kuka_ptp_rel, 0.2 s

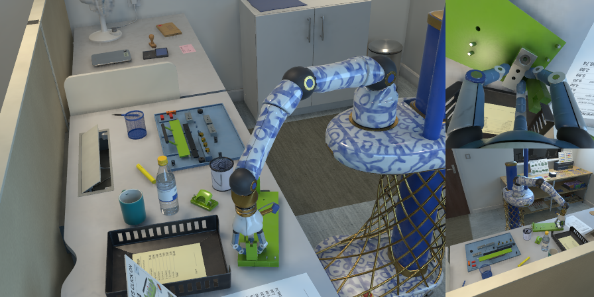R joints -19 73 21 60 -25 55 -30, 568 280 44, -6 -3 -100, 32 95 -5, 24, tips 0 -27 147, 13 10 145, -13 11 144. Torso joints 593. Base. Camera 826 1358 1106, -15 -83 -54, -97 22 -6

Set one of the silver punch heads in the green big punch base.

PTP_REL {A1 0.01, A2 -0.06, A3 -0.01, A4 0.10, A5 0.01, A6 -0.05, A7 0.02}
GRIP(24.9)
SET_thumb({thumb_x 0.0, thumb_y -7.2, thumb_z 2.0})
SET_index({index_x 3.2, index_y 3.0, index_z 1.0})
SET_middle({middle_x -0.9, middle_y 3.1, middle_z 0.0})
